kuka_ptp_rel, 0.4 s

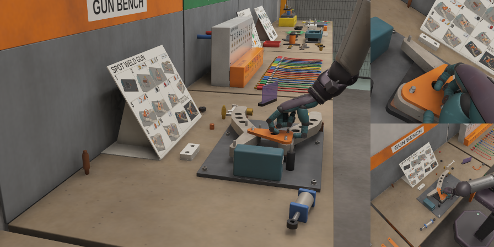R joints -69 76 -25 123 18 -46 55, 393 214 61, 13 17 -98, 99 2 13, 23, tips 17 21 107, 17 73 108, 7 45 63, -10 43 56, -22 41 51. Torso joints 901. Base. Camera 293 1368 487, 31 -90 -32, -95 -32 -1

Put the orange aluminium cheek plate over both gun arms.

GRIP(30.9)
SET_thumb({thumb_x -1.1, thumb_y -3.7, thumb_z 0.5})
SET_index({index_x -0.8, index_y 2.3, index_z -1.0})
SET_middle({middle_x 0.0, middle_y -1.6, middle_z 8.2})
SET_ring({ring_x 0.1, ring_y -2.4, ring_z 4.3})
SET_little({little_x -0.5, little_y -1.6, little_z 4.6})
